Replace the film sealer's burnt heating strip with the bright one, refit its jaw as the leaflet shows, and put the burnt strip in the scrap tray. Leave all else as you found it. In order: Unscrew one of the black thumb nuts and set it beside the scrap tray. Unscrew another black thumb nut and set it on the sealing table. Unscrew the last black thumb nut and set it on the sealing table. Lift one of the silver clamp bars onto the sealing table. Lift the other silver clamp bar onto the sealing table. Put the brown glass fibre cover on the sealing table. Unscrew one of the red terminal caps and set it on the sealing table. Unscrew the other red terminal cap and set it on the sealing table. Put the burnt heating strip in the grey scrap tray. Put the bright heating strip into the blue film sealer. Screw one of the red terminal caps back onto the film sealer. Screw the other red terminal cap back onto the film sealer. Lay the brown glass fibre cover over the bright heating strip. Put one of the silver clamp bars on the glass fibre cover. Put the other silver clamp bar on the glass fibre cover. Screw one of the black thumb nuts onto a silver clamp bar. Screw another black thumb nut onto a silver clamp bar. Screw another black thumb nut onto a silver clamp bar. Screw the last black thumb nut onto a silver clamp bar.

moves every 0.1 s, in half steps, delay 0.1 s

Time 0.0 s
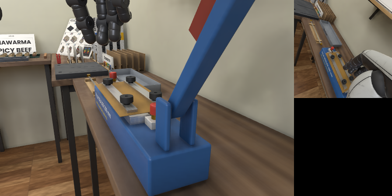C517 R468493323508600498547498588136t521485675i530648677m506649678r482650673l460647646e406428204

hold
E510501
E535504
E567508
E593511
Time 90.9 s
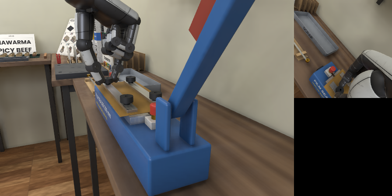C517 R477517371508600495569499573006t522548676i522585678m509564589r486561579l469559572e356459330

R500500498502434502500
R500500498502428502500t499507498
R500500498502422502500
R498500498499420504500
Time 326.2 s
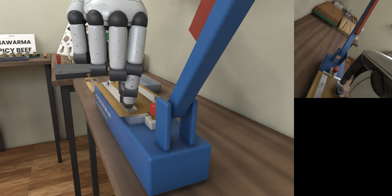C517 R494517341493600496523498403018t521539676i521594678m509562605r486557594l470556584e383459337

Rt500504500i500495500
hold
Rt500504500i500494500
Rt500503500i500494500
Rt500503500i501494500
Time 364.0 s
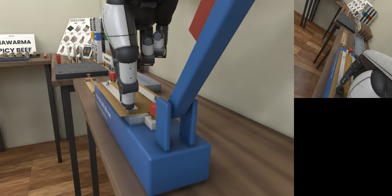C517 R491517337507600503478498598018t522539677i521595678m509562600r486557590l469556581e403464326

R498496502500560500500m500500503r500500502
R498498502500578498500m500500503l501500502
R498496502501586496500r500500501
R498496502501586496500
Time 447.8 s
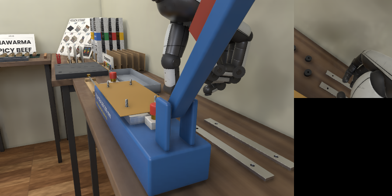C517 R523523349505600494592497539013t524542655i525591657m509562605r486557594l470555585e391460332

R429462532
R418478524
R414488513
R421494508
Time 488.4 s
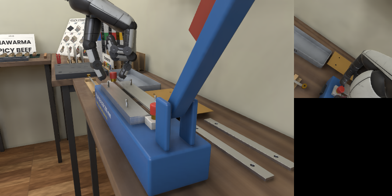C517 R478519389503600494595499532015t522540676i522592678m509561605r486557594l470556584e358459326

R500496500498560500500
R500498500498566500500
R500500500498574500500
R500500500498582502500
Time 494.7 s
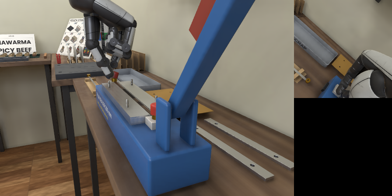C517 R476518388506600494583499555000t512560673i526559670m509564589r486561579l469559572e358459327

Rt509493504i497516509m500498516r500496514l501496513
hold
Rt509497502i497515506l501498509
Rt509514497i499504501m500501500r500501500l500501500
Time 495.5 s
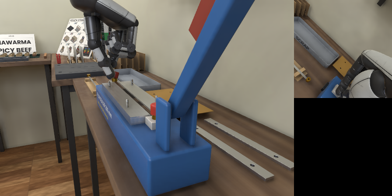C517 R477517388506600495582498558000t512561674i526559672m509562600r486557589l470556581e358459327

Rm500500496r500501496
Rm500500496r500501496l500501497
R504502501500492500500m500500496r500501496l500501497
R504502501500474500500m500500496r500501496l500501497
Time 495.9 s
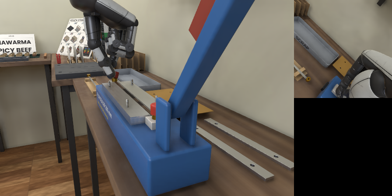C517 R477517388506600495582498557000t512562674i526559672m509562595r486558584l470557577e358459327

R502502500500458500500m500501497l500501497
R502502500502448502500m500501497r499502498
R502502500502442502500m500502498l500501499
R504502503502438502500r499502499
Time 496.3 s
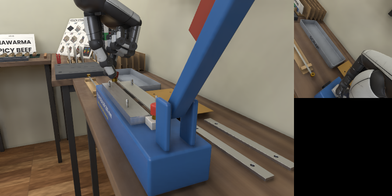C517 R477517387508600496563498578000t512562674i526558672m509563590r486559580l470559573e362458330

R501502504502432502500
R501502504501428504500
R501502506501434504500
R499502506501444504500
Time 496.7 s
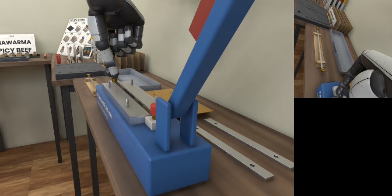C517 R477517385510600500519498598000t511561674i526558672m509564589r485561580l469559572e375458333

R497502508501464504500
hold
hold
R495502507501498504500
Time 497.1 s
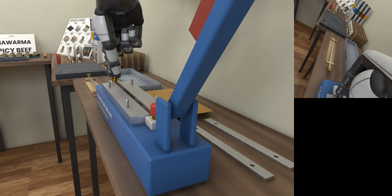C517 R478517385509600503492498600000t511561674i526558672m509564589r485561580l469559572e384459335

hold
hold
hold
R497502508t512524491i502489495r500501499
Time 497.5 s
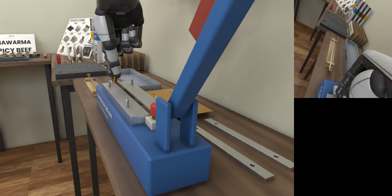C517 R478517384508600503491498600000t511561674i526558672m509564589r485561580l469559572e385459335

R497502506t512517494i501496498
R497500504t511513496i500500499
R498496502500500502500t510510498i499502501
R500492500t510508499i499504502
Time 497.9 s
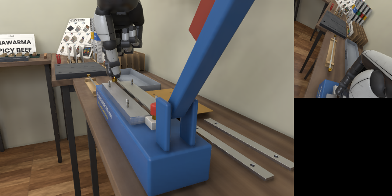C517 R478517384508600503491497600000t512561674i527559672m509564589r486561579l469559572e385459335

R500488498t510506499i499504502
R498486498t510505499i499504502
R498488500t510502500i499505502
R498488500
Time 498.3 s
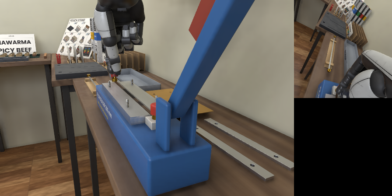C517 R478515384508600503491498600000t512563674i526562674m509564589r486561579l469559572e386459335

R500490500
R500492500i499505502
R500496500r499500500
R498496500m500500501r500500501
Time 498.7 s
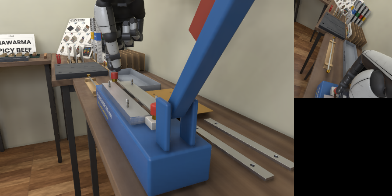C517 R479513384507600503491498600000t512562674i526562674m509564589r486561579l469559572e386459335

Ri499506502l500500501
hold
Rm500499501l501499501
Rt510501501i499506503l501499501
R500500498500504500500t509496502i498511504m500499504r500499502l501499502
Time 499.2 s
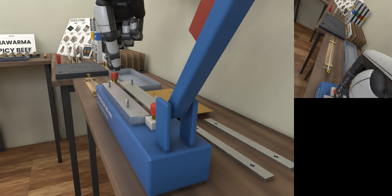C517 R479513384507600503491498600000t512563674i526562674m509563590r486561581l469559573e386459335

R498500500500510500500t509486502i496522504m500498510r500498504l502496504
R498498502500518500500t509479502i496526504m500498511r500498507l500498506
R498498502500524500500t509480502i496528504m500500510l500499505
R498498502500530500500t503490501m500500503l500500503
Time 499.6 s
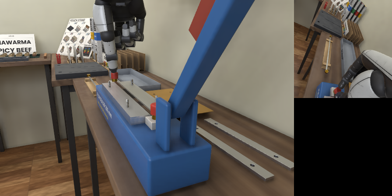C517 R478513385507600502501498600005t520547676i522584678m509561602r486559587l469556579e384459335

R495500503500534498500m500501502r500500503l501500502
R495498503500536498500r500500503l501500502
R497498504500536498500r500500503l500500503
R500498502500532498500r500500502
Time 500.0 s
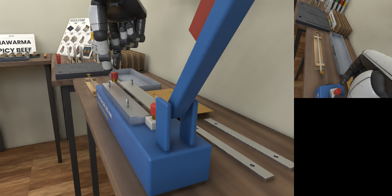C517 R478513386507600500523498597015t521541677i522592678m509562605r486559590l470556582e376458333

R500498502500526498500r500499502l500500502
R498498502500520498500
R498498502500514498500r500499501
hold
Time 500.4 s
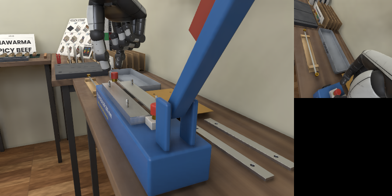C517 R477513387507600499544498590015t521540677i522592678m509562605r486558593l470556584e370458332

hold
hold
R500500498
R500504498
R498508498
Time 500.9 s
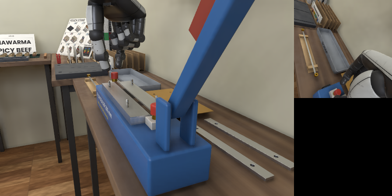C517 R478513387508600499545498589015t521540677i522592678m509562605r486557593l470556585e369458332

R498510498
R500510498
R500510500
R498510500
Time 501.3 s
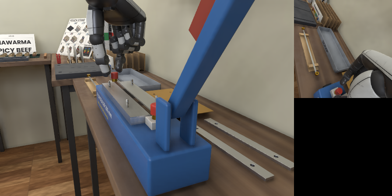C517 R478515387508600499545498589015t521540677i522592678m509562605r486557593l470556585e369458332

R498510500
R500508498
R500508498
R500508498
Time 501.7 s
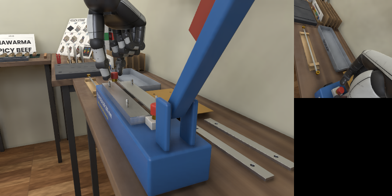C517 R478517387508600499545498589015t521540677i522592678m509562605r486557593l470556585e369458332

hold
hold
hold
R502500500
R506500499
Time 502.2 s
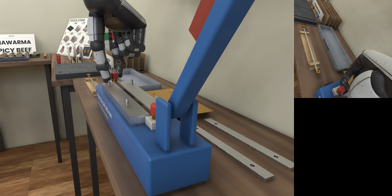C517 R478518387508600499545498589015t521540677i522592678m509562605r486557593l470556585e369458332

hold
hold
hold
Rt500506500i500496500
hold
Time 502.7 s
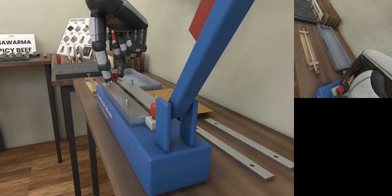C517 R479518387507600499545498589015t522541677i522592678m509562605r486557593l470556585e370458332

Rt500505500i500496500
Rt500505500i500496500
Rt499505500i500496500
Rt499505500i500496500
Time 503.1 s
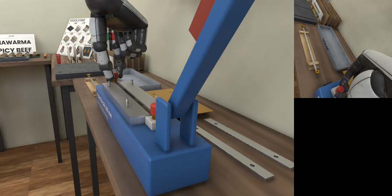C517 R479518387508600499545498589005t522548677i522587678m509562605r486557593l470556585e370458332

Rt500501500i500499500
Rt501505498i501496498m500500499r500500499l501500499
Rt501510497i501491497m500500495r500500496l501500496
Rt502513496i502488497r500500496
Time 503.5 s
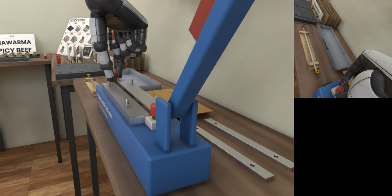C517 R479518387508600499545498589002t521550677i522585678m509562604r486557593l470556584e369458332

Rt501512496m500500495r500500496l501501496
Rm500500496r500500496l501501496
Rm500500496r500501496
Ri501489496m500500496r500501496l500501497
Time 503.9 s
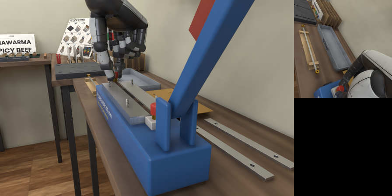C517 R479518387508600499545498589001t521551676i523584678m509563598r486557587l471557578e369458332

Rm500500496r500501496l500501497
Rt502511497m500500496r500501496l500501497
Rm500500496r499501497l500501497
Rm500501496r499501497
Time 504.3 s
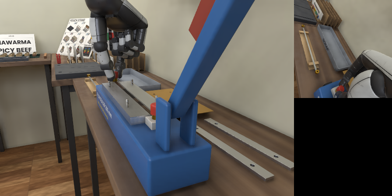C517 R479518387508600499545498589001t521551676i522584678m509563593r486558582l470558574e369458332

R498498500r499502498l499501498
R498496500
hold
R500496500
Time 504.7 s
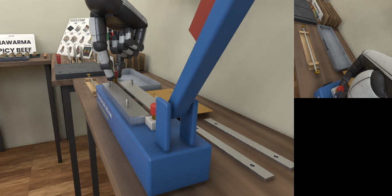C517 R478518387508600499545498589002t521551676i522584678m510564590r485560580l468559572e369458332

R500494500
R498494498
R498494498
hold
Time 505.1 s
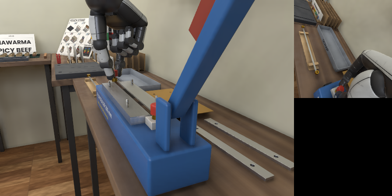C517 R478517387507600499545498589002t521551676i522584678m510564590r485560580l468559572e369458332

R498496500
R498494498
hold
R500496498
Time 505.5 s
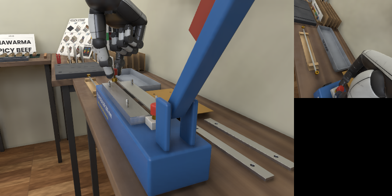C517 R478516387508600499545498589002t522551676i522584678m510564590r485560580l468559572e369458332

R502494500
R502494500
R500494500
R498494500
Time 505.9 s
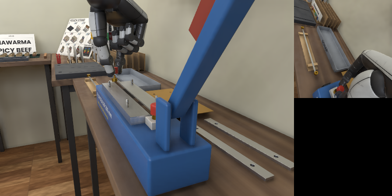C517 R479516387508600499545498589002t522551676i522584678m510564590r485560580l468559572e369458332

R498492500
R498492500
R498492500
hold
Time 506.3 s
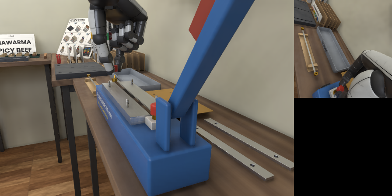C517 R478514387507600499545498589002t522551676i522584678m510564590r485560580l468559572e369458332

hold
R500498500
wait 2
R500494500500506500500
R504492503500510500500
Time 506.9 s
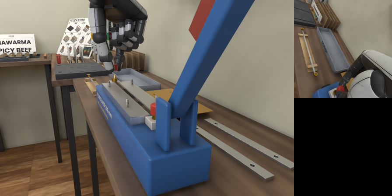C517 R478514387507600499545498589002t522551676i522584678m510564590r485560580l468559572e369458332

R513494506500516500500
R525498509498522500500
R531500510500528500500
R533502510500534498500
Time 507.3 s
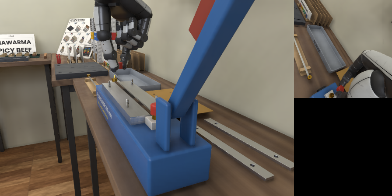C517 R482513389507600497557499582002t522551676i522584678m510564590r485560580l468559572e370458332

R533502510498536498500
R534502512498536498500
R536502513500536498500
R536502513500534498500
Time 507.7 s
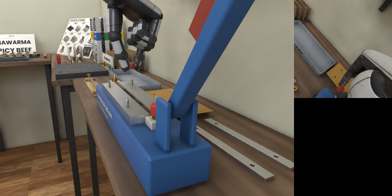C517 R490514392505600495577499564002t522551676i522584678m510564590r485560580l468559572e372458333

R535506510500534498500
R537512511500534498500
R541526512499524496500
R542542514498512498500
